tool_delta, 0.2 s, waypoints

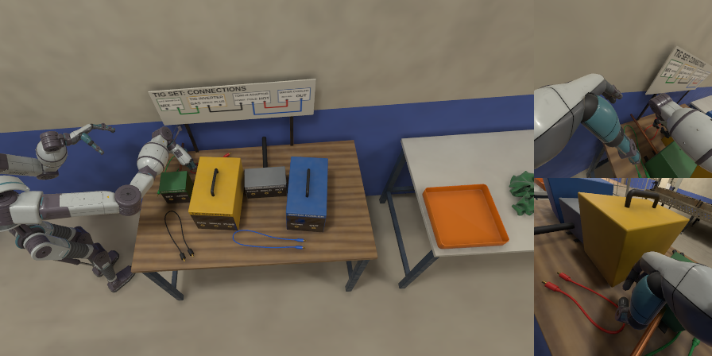R -543 1706 1138, 24 96 18, 51 4 -86, 8, tips 24 38 133, 27 78 136, 8 54 93. L -947 1444 1130, 78 61 -13, -20 5 -98, 119, tips 21 14 152, 30 -130 154, 6 -130 154. Base. Camera 1807, -6 86 51, 100 6 0

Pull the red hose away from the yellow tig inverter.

R488507543500486505501t500499500i500500500m500500500 L500500500501500501500t500500500i500500500m500500500 B500500500
